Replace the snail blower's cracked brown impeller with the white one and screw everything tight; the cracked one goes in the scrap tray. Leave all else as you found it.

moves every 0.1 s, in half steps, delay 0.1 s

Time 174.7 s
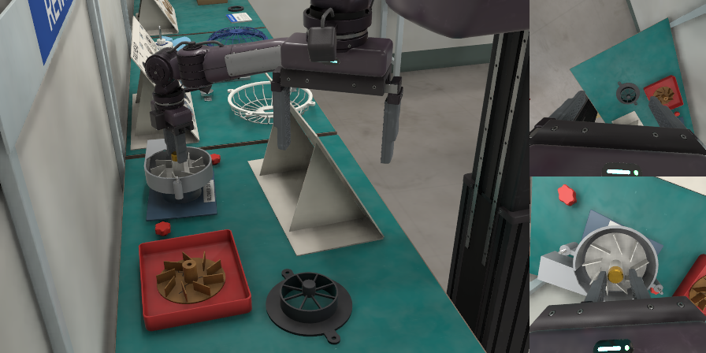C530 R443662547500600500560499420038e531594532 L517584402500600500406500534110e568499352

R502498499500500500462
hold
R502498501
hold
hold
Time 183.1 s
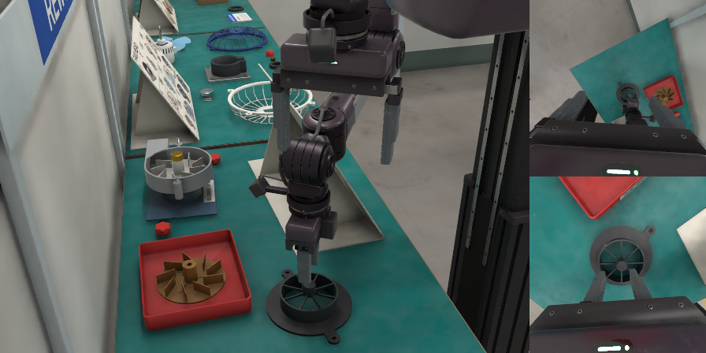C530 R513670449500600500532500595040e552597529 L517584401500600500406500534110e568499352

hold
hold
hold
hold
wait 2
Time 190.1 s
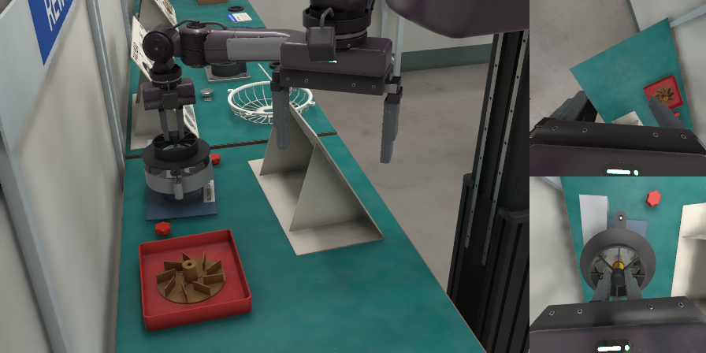C530 R443650549500600500597500524022e532594534 L517584402500600500406500534110e568499352

hold
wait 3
R504498499
hold
hold
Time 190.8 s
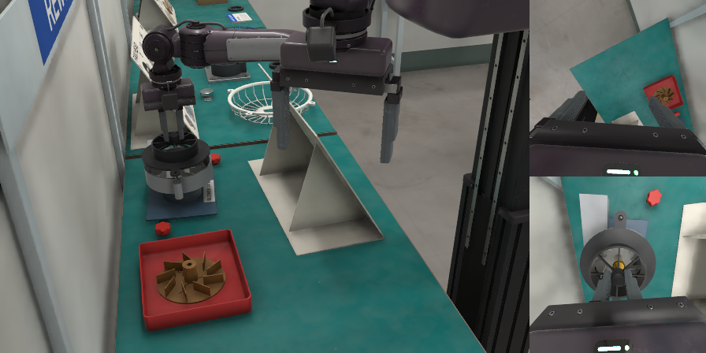C530 R443650548500600500597500524022e533594534 L517584402500600500406500534110e568499352

hold
R503498503
R503502503
R502514501
R502524499
R502524499
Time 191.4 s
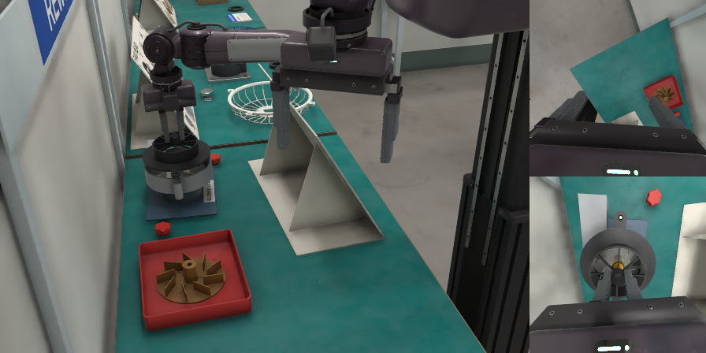C530 R443652549500600500597500524022e532594534 L517584402500600500406500534110e568499352

R502520499
hold
R502500499
hold
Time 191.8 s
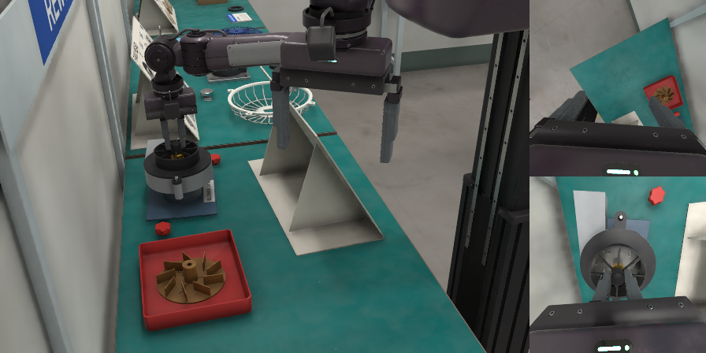C530 R443655549500600500597500524022e532594535 L517584402500600500406500534110e568499352

hold
R502500499500500500518
hold
hold
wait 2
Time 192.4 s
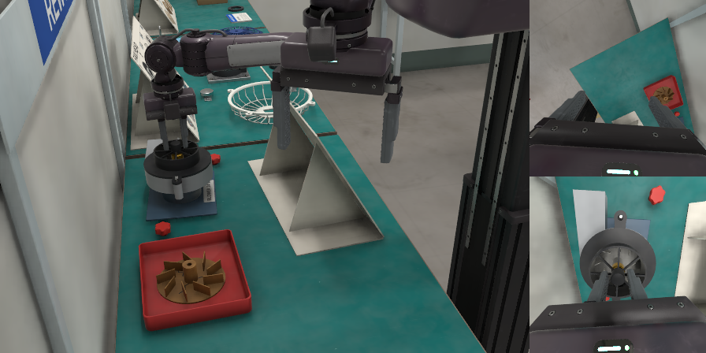C530 R443656549500600500597500524040e532594534 L517584402500600500406500534110e568499352

R502498501
hold
hold
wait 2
R501488502500522500506
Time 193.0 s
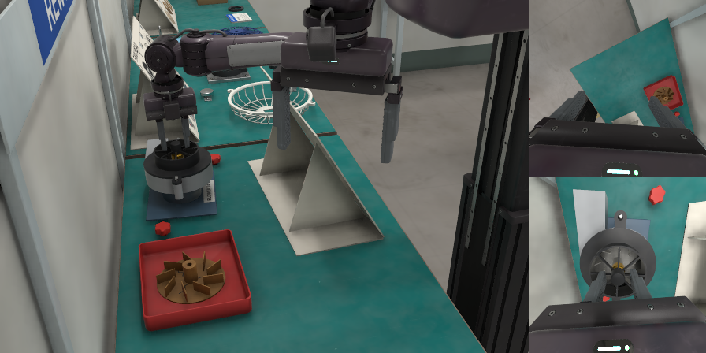C530 R443656549500600500597500524040e532594534 L517584402500600500406500534110e568499352

R501468502500560500500
R505460511500584500500
R514464527500590500500
R524478553500588500500
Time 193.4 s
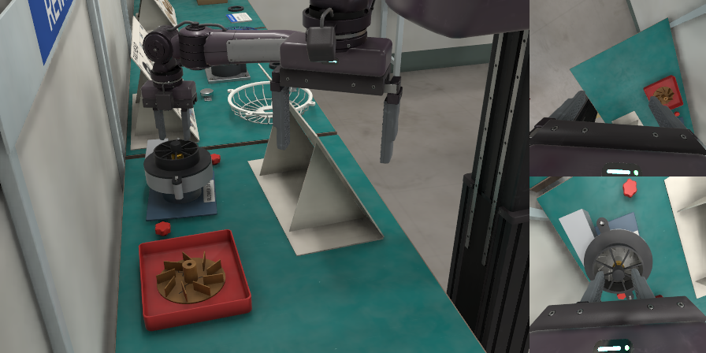C530 R444649551500600500595500469046e533594535 L517584402500600500406500534110e568499352

R534492579500586500500
R541506594499586498500
R544520597499586498500
R544536591500586500500
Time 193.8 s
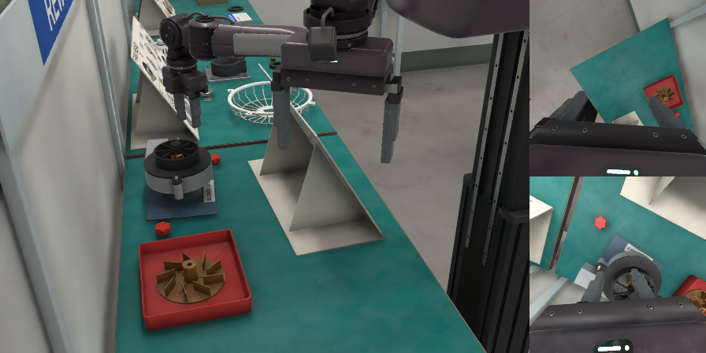C530 R452650570500600499556499417046e535594538 L517584402500600500406500534110e568499352

R539552580502586499500
R530570566502588499500
R522588552502588499500e445484485
R514590531502586499500
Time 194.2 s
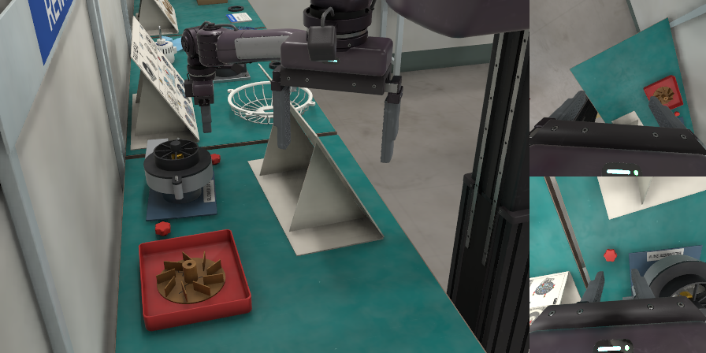C530 R459665586500600499492499400046e529593536 L517584402500600500406500534110e568499352

R506578513502586499500
R501554504502566499500
R500522500500530500500
hold
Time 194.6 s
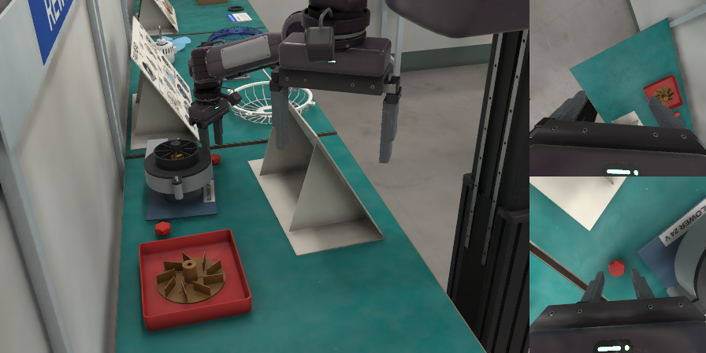C530 R459677588501600499448500415046e520589535 L516584402500600500406500534110e568499352

hold
hold
hold
hold
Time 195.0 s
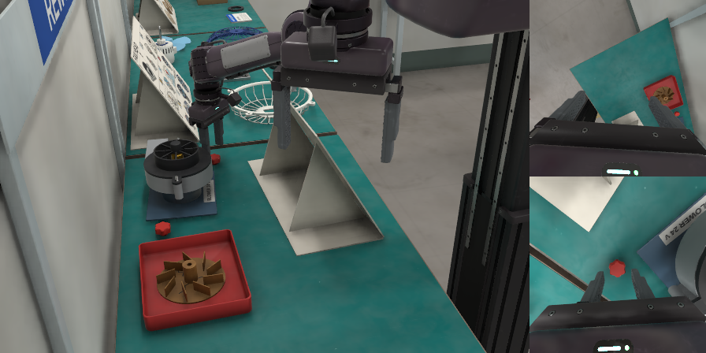C530 R459677588500600499448500415046e520589535 L517584402500600500406500534110e568499352

R499500498
hold
R502498499
hold
hold
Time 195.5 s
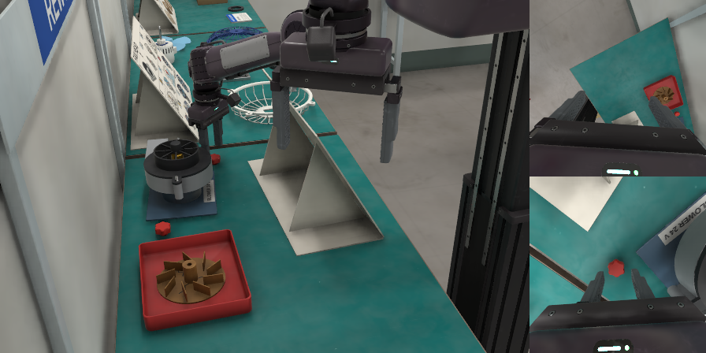C530 R459677587500600499448500415046e519589535 L517584402500600500406500534110e568499352

R502514501500502500500
R505530503500504500500
R503538503
R502538501
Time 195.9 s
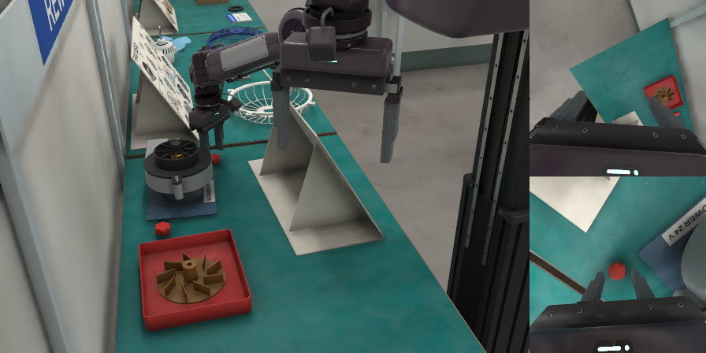C530 R459683588501600499446500416046e518588537 L517584402500600500406500534110e568499352

R501522502
hold
hold
R504498499501500502460
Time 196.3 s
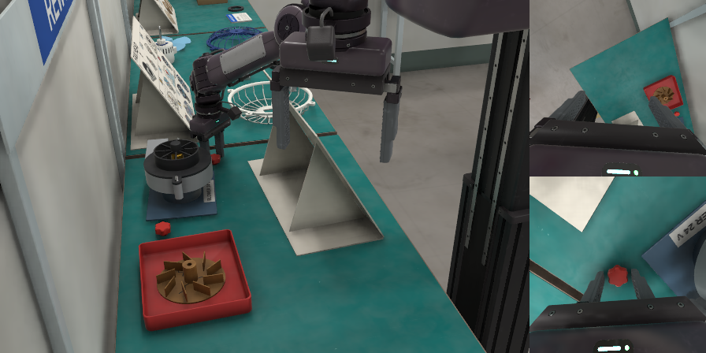C530 R459686588500600499446500416046e517587538 L517584402500600500406500534110e568499352

R504498499501500502460
R502498499500500500460
R502498499500500500460
R502498499500500500490
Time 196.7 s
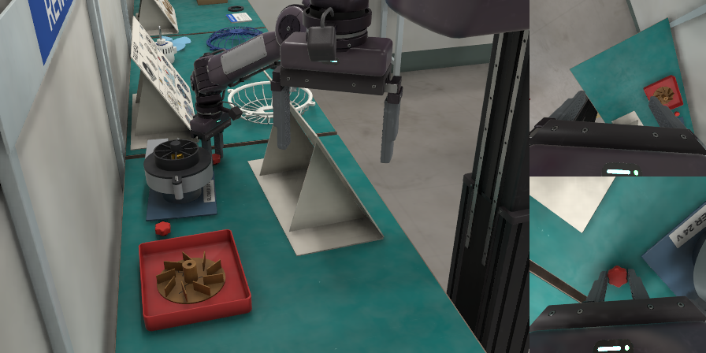C530 R459686588500600499446499416035e517587538 L517584402500600500406500534110e568499352

R502498499500500500490
R502498499500500500490
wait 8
R502490499
R502478499
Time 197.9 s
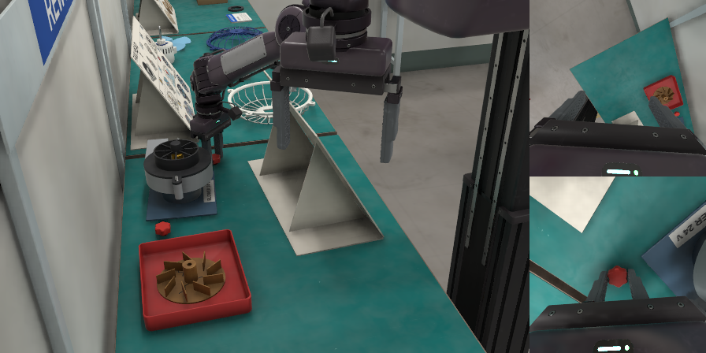C530 R459686588500600499446500416035e517587538 L517584402500600500406500534110e568499352

R499456498
R497434497500498500500
R491422492500490500500
R488422489500474500500
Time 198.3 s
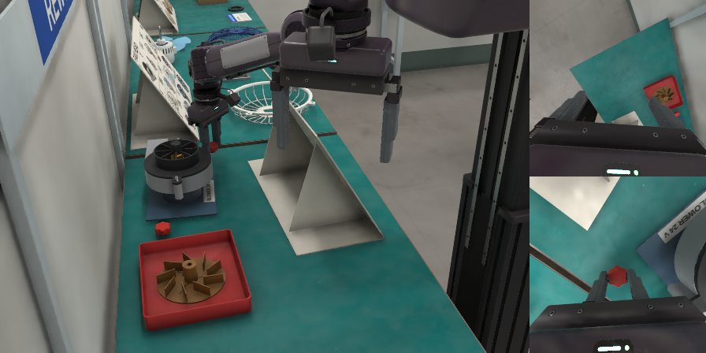C530 R458673587499600500449500414035e521590534 L517584402500600500406500534110e568499352

R488438489500442500500
R491458490499414498500
R491470490499402498500
R488472489500400500500
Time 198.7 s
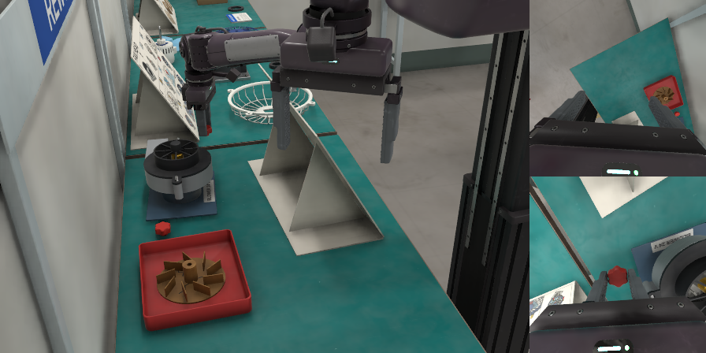C530 R455662585501600500504500400035e528592538 L517584402500600500406500534110e568499352

R485474486499400502500
R485476484498402501500
R482478482500402500500
R480482481501400502500
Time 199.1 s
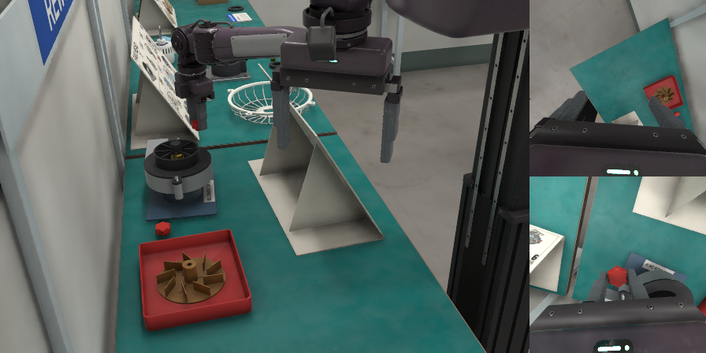C530 R451657581501600500572500431035e531593540 L517584402500600500406500534110e568499352

R480486481498400501500
R482488480498402501500
R480492481499402502500
R480494483501402502500
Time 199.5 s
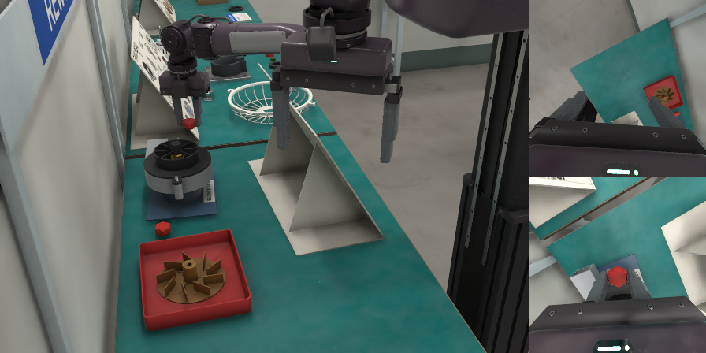C530 R447655577500600500600499490035e530593541 L517584402500600500406500534110e568499352

R480494483500402500500
R483496484498402501500e481492506
R485500486498400501500
R489504484500400500500
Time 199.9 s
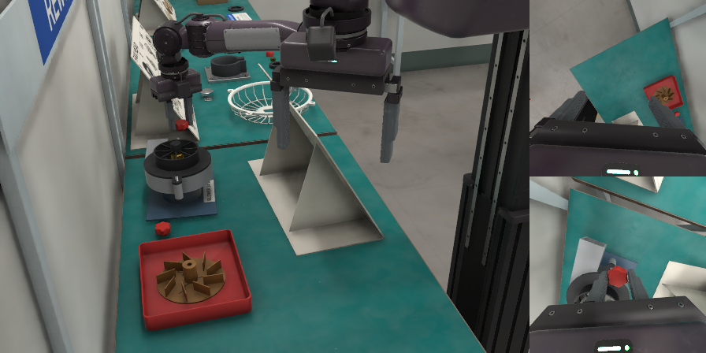C530 R442655573500600500572500569035e526591544 L517584402500600500406500534110e568499352

R493506490501402502500
R493508492499402502500
R494510493498400501500e469472551
R497510497500408500500e464460567
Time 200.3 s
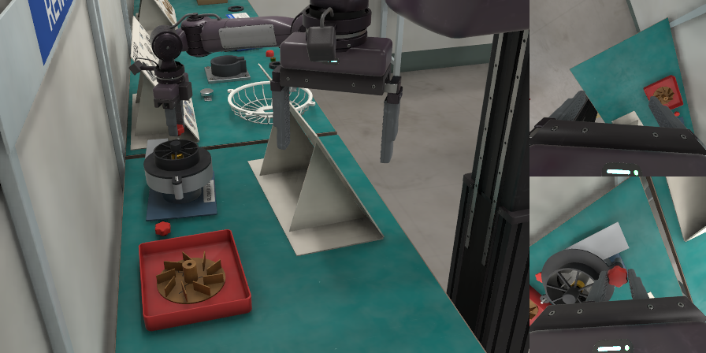C530 R440657571499600501504499600035e523587551 L517584402500600500406500534110e569499352

R504506501498444499500e476470547
R506500500498482499500
R504498499
hold
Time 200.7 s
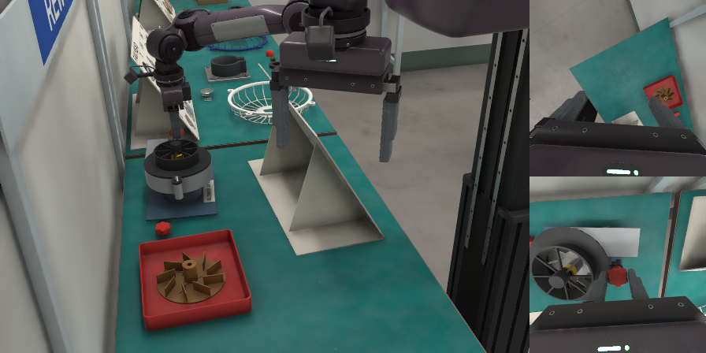C530 R440658571500600500479500598035e520584557 L517584402500600500406500534110e568499352

hold
R504500501
R505504503
R503510503e494492514
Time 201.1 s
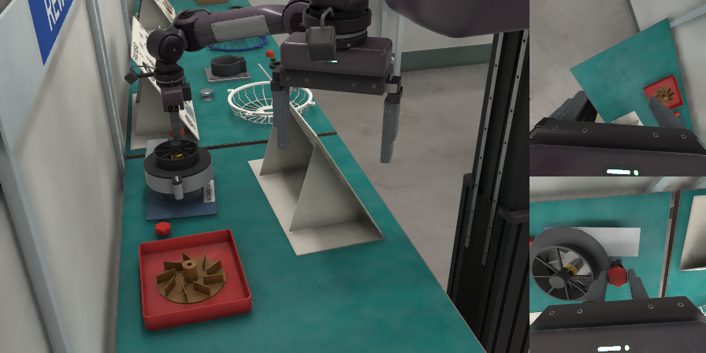C530 R440658571500600500480500598035e520584557 L517584402500600500406500534110e568499352

R503512503500506500500e493490512
R502510501500544500500
R502504499501584502500
R502500499501602502500
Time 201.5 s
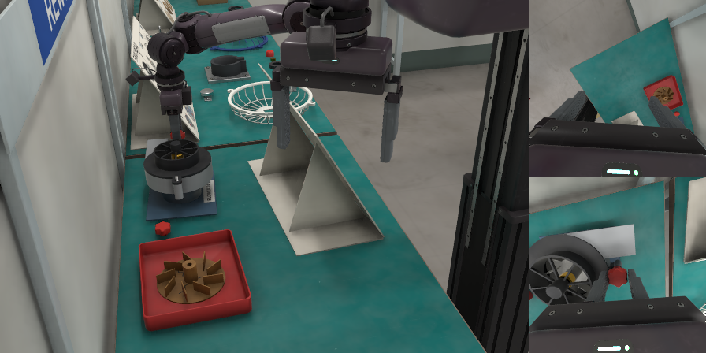C530 R441660572500600500512500599035e521585556 L517584402500600500406500534110e568499352

R502500499500606500500
R502500499500606500500
R502500499500606500500
R502500499500608500500e509514466
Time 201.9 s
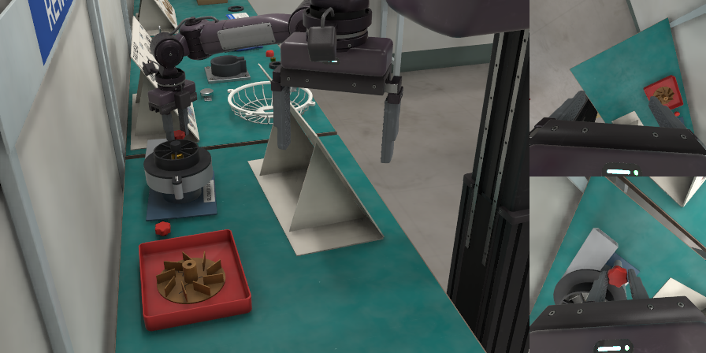C530 R441660572500600500579500561035e524588550 L517584402500600500406500534110e568499352

R504500501500606500500
R504500501500606500500
R502500501500606500500
R502500501500606500500
